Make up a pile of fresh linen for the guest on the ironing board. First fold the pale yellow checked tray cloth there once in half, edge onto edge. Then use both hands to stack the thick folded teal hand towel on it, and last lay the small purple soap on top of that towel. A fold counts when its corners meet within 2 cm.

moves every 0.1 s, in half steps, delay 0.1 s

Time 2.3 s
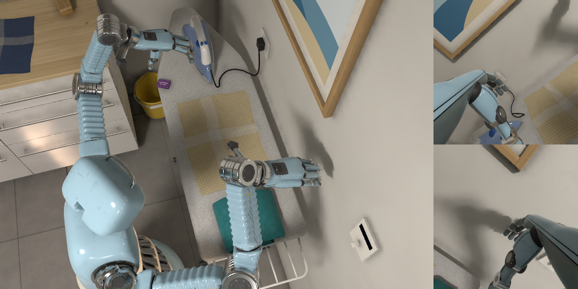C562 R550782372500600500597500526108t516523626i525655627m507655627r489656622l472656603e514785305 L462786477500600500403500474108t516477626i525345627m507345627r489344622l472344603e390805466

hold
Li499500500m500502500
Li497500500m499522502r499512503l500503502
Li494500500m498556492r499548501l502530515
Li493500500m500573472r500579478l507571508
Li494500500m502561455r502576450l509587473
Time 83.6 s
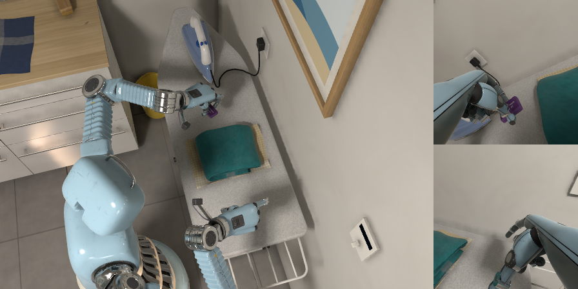C562 R521825367487587548597500525073t516522626i517656628m507569581r491563571l479561563e506835280 L494831458500600501419500442009t518436627i516388627m507432579r490435557l478437551e399813467

L549498410498534500500
L546502417498536498500
L538510428496534497500
L530528444496522497500
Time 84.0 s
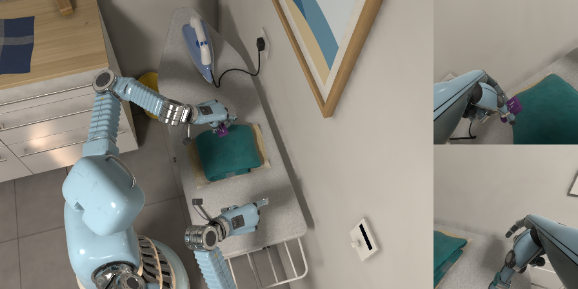C562 R521825367487587548597500525073t516522626i517656628m507569581r491563571l479561563e506835280 L504831439499600502407500464009t518436627i516388627m507432579r490435557l478437551e410808468

L524542457498510498500
L516546474
L505542491
L498532498
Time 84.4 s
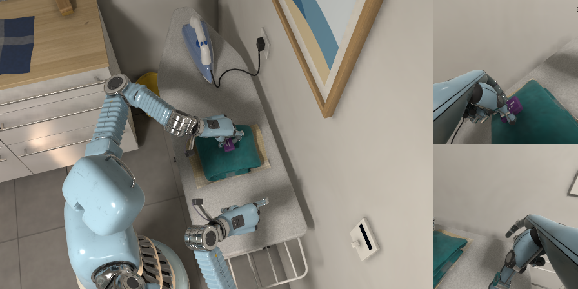C562 R521825367487587548597500525073t516522626i517656628m507569581r491563571l479561563e506835280 L509839430500600501403500474009t518436627i516388627m507432579r490435557l478437551e416815468

L498520498
hold
L500502500
hold
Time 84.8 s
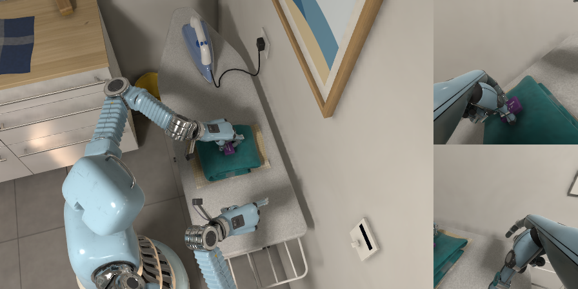C562 R521825367487587548597500525073t516522626i517656628m507569581r491563571l479561563e506835280 L509844430501600500403501474009t518436627i516388627m507432579r490435557l478437551e415817467

hold
Lt499491499i502514498m500501497
Lt500497500i501505500m500500499
Lt500501500i500499500m500500499
Lt500503500i500497500m501500500
Lt500505501i500495500
Lt499515501i500485500m500499501r500501506l501502504
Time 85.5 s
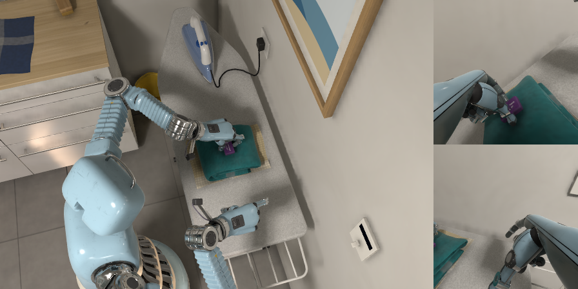C562 R521825367487587548597500525073t516522626i517656628m507569581r491563571l479561563e506835280 L509844430501600500403501474013t518438627i516386628m507432580r490435557l478437551e415817467

Lt498516500i500485499m500499501r500501505l500501504
Lt497508500i500487499r500501510l501501507
Lr500500505l501500503
Li500501500m500499500r500499505l501500502
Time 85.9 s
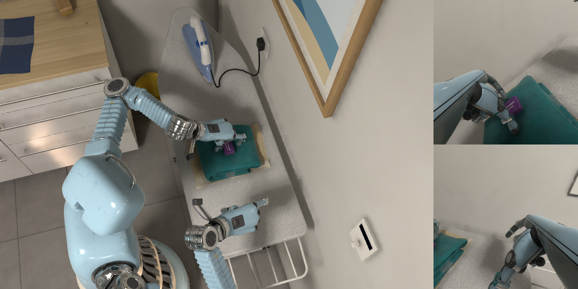C562 R521825367487587548597500525073t516522626i517656628m507569581r491563571l479561563e506835280 L509844430500600500403501474034t517451628i516370627m507432581r491437565l479439557e415817467

Li500503500r500500503l501500502
hold
Li500502500r500500503l501500502
Ll500500502
Lr500500502l500500502
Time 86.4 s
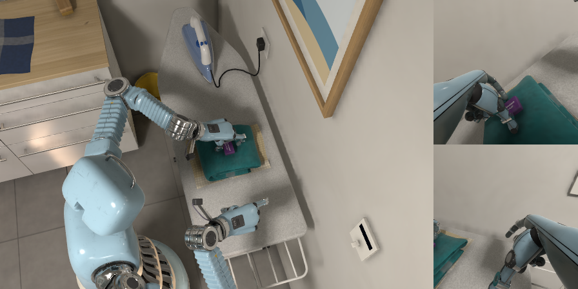C562 R521825367487587548597500525073t516522626i517656628m507569581r491563571l479561563e506835280 L509844430500600500403500474031t517450628i516372627m507431581r491437570l479439560e415817467

Ll501500502
hold
Ll501500501
L500498500
L500488500
L498474500
L498460500
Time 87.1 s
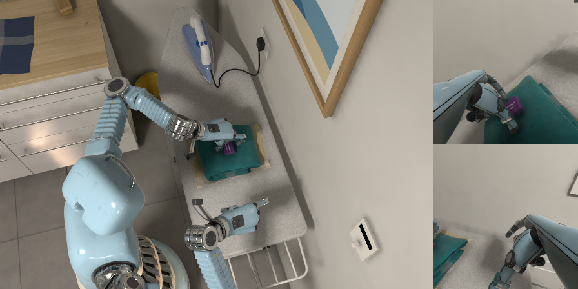C562 R521825367487587548597500525073t516522626i517656628m507569581r491563571l479561563e506835280 L509843430501600500403501474031t517450628i516373627m507431581r491437572l480439562e415817467

L497448504
L490440517
L477436533
L464444554
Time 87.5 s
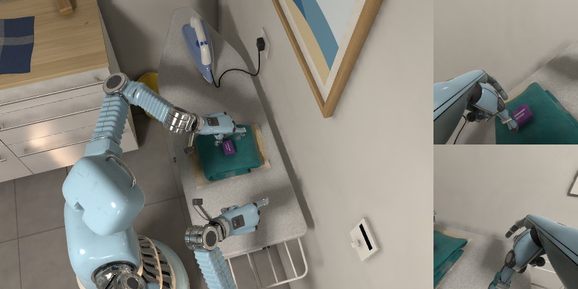C562 R521825367487587548597500525073t516522626i517656628m507569581r491563571l479561563e506835280 L508832431501600500403501474031t517450628i516373627m507431581r491437572l480439562e415811468

L456456569e432498497
L452462574e444532494
L452466574500500502500e463540493
L454468572
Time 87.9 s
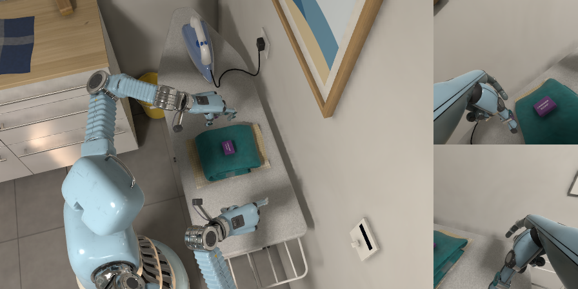C562 R521825367487587548597500526073t516522626i517656628m507569581r491563571l479561563e506835280 L499822445501600500403501474031t517450628i516373627m507431581r491437572l480439562e402810468

L456468571
L461472561
L467478550
L475484537
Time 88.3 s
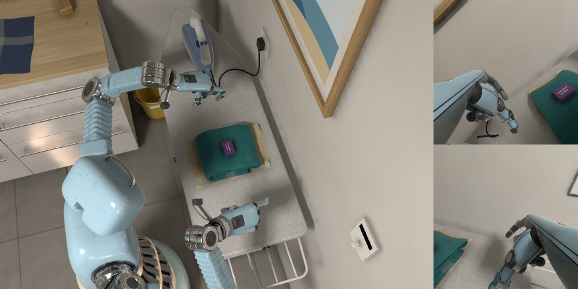C562 R521825367487587548597500526073t516522626i517656628m507569581r491563571l479561563e506835280 L490815460501600500403501475031t517450628i516373627m507431581r491437572l480439562e397817466

L482488526
L492494515
hold
L500500500
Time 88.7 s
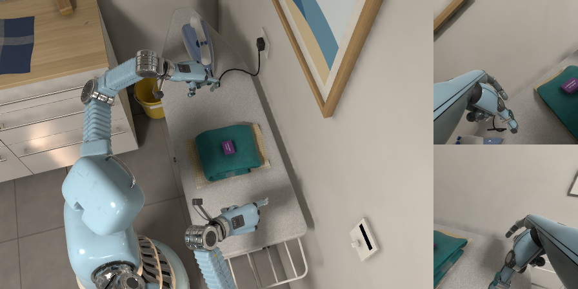C562 R521825367487587548597500526073t516522626i517656628m507569581r491563571l479561563e506835280 L486812467500600500403500474031t517450628i516373627m507431581r491437572l480439562e396818466

hold
L501500496t500498499i500502500
L508506485t499500500i500503501m500500499r499500499l500500499
L518514470t500498499i500502500m501500500r499500500l500500501
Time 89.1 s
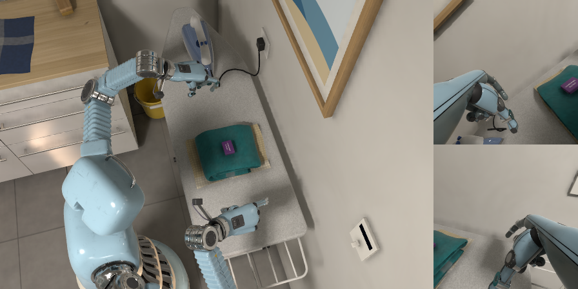C562 R521825367487587548597500525073t516522626i517656628m507569581r491563571l479561563e506835280 L486812466500600500403500474030t517449628i516374627m507431581r491437572l480439562e396817466

L528522455t499498500i500503500m500500499r500500499l501500500
L534526444i500499500m500500501r500500501l501500501
L541530435t499500500i500499500
L546536428
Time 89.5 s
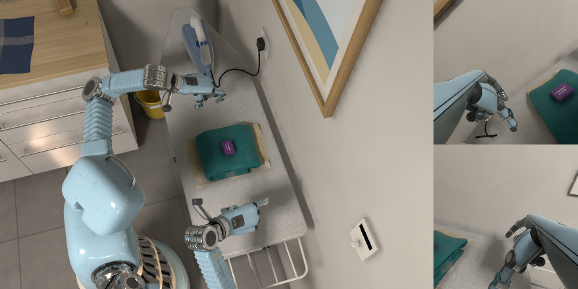C562 R521825367487587548597500525073t516522626i517656628m507569581r491563571l479561563e506835280 L493817456500600500403500474028t516447628i516375627m507431581r491437572l480439562e398815467

L549536424
L549538422r500500499
L547540424e550470507
L544546431e562504504
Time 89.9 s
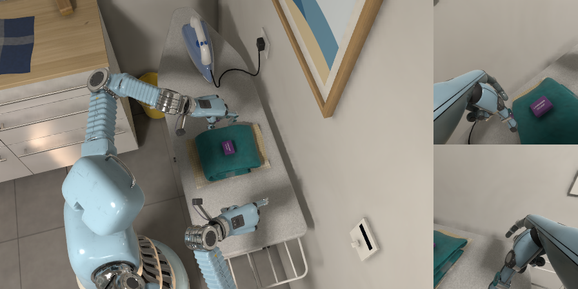C562 R521825367487587548597500525073t516522626i517656628m507569581r491563571l479561563e506835280 L503826439499600501403499474028t516448628i516375627m507431582r491437572l480439563e405805468

L531554450
L518558468
L508554485
L503544496
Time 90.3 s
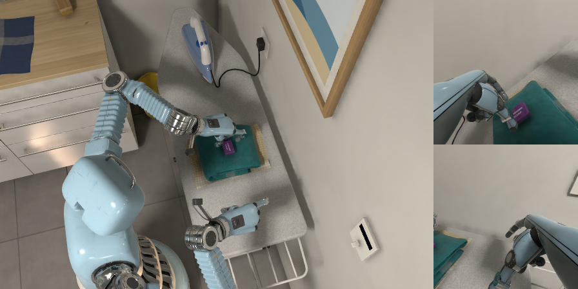C562 R521825367487587548597500525073t516522626i517656628m507569581r491563571l479561563e506835280 L509838430500600500403500474028t516448628i516375627m507431582r491437572l480439563e416810468

L500530500
L498518498
L498508498
L500502500
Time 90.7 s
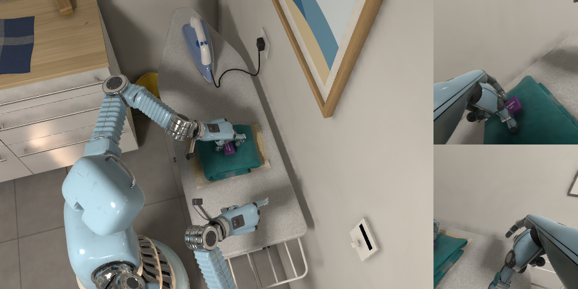C562 R521825367487587548597500526073t516522626i517656628m507569581r491563571l479561563e506835280 L509844430500600500403500474028t516448628i516375627m507431582r491437572l480439563e415814468

hold
hold
Lt500494499i500506500
Lt500488499i500512500
Lt500488499i500512500
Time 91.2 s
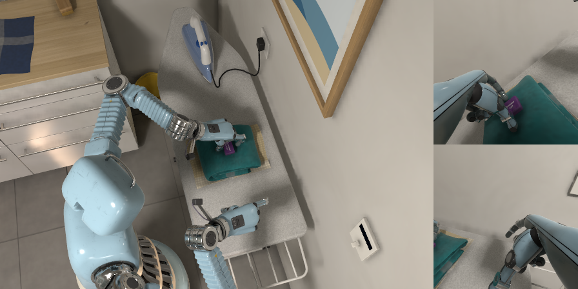C562 R521825367487587548597500525073t516522626i517656628m507569581r491563571l479561563e506835280 L509844430500600500403500474027t517447628i517376627m507431582r491437572l480439563e414814468

Lt499497500i500501500
Lt499497500i500502500m501501497r500500498l500500498
Lt499492499i501509499m501501496r500500496l500500497
Lt500485498i502519497l501500496
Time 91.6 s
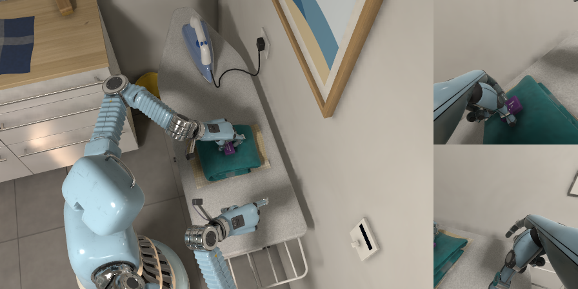C562 R521825367487587548597500525073t516522626i517656628m507569581r491563571l479561563e506835280 L509844430500600500403500474015t517438627i516384627m507430582r491437572l479439562e414814468

Lt500483497i503520496m500501496r500500496l501500496
Li502519496m500501496r500500496
Lt499483497i502520496r500500496l501500497
Lt500484497m501501496r499500496l501500497
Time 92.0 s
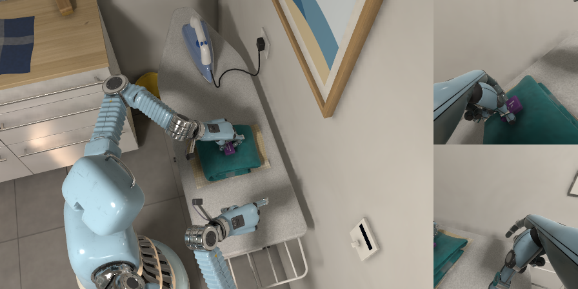C562 R521825367487587548597500525073t516522626i517656628m507569581r491563571l479561563e506835280 L509844430500600500403500474009t517434627i517387627m507430580r491437567l480439558e414814468

Lt500485497i503519496r499500496l500500497
Lt500486498i503518497r499500496l500500497
L500498500t499487498i502517497r500500496l500500497
L500484500t499488498i502516497l500499497
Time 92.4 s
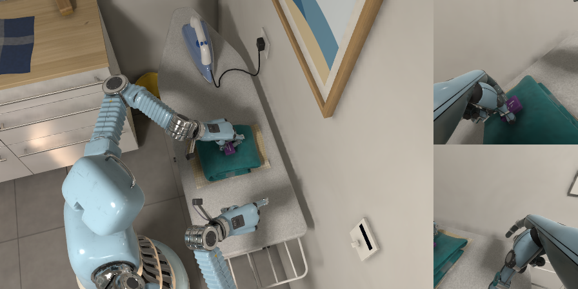C562 R521825367487587548597500525073t516522626i517656628m507569581r491563571l479561563e506835280 L509844430500600500403500474009t518434627i516387627m507431580r490438562l479439554e414814468

L498468502r500499498
L491456509r499498498
L483454524
L465466548500496500500
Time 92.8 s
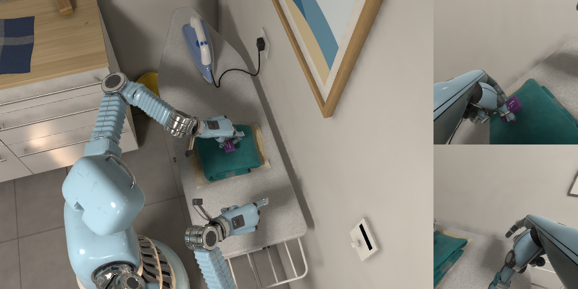C562 R521825367487587548597500525073t516522626i517656628m507569581r491563571l479561563e506835280 L508838431500600500403500474009t518434627i516387627m507431580r491437559l478438551e414810468

L453484566500494500500e416486495
L445496575500492500500
L443502579500492500500
L443504581500492500500
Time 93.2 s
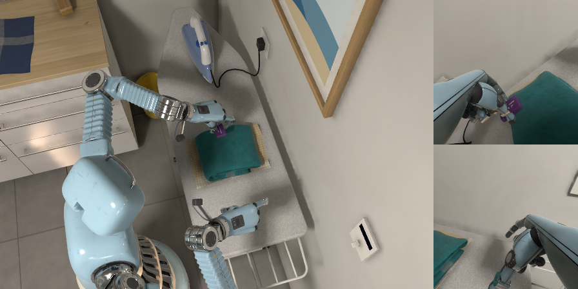C562 R521825367487587548597500526073t516522626i517656628m507569581r491563571l479561563e506835280 L499834444500600500404500471009t518434627i516387627m507431580r490436558l478438551e398809467

L440506583502492502500
L440506583502492502500
L443504581502492502500
L443504581500492502500
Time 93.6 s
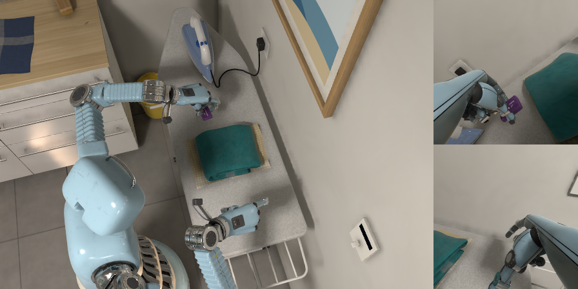C562 R521825367487587548597500526073t516522626i517656628m507569581r491563571l479561563e506835280 L487834462501600500406501466009t518434627i516387627m507431580r490436558l478438551e384823462

L443506581500492500500
L441510581502492500500
L443516577502494502500
L453540564500494502500
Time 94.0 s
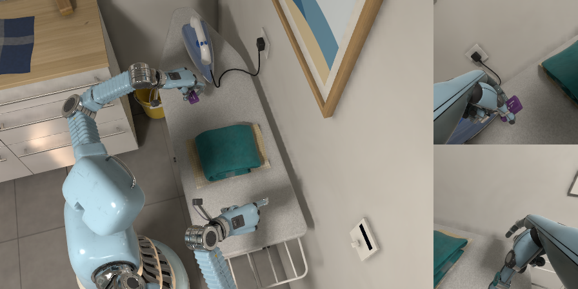C562 R521825367487587548597500526073t516522626i517656628m507569581r491563571l479561563e506835280 L474835480501600500408501461009t518434627i516387627m507431580r490436558l478438551e376830457

L465564550
L480574528
L493570509
L500558500502498500500
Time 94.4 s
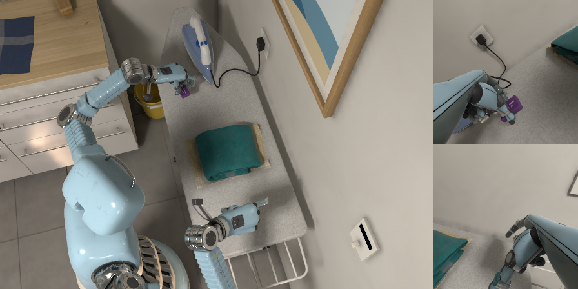C562 R521825367487587548597500526073t516522626i517656628m507569581r491563571l479561563e506835280 L467847491500600499409500458009t518434627i516387627m507431580r490436558l478438551e371837452

L500544498
L500528498
L500516498
L500508498
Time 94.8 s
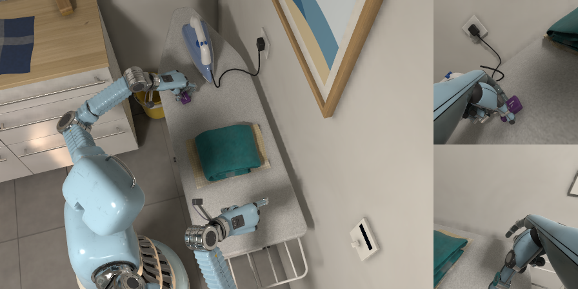C562 R521825367487587548597500525073t516522626i517656628m507569581r491563571l479561563e506835280 L467857492500600500409500458009t518434627i516387627m507431580r490436558l478438551e370842448

hold
hold
R499502504e501494494 Lt499494499i501508499m500501498
R499504508502500500500e501490492 Lt500499500i500500501m500501500
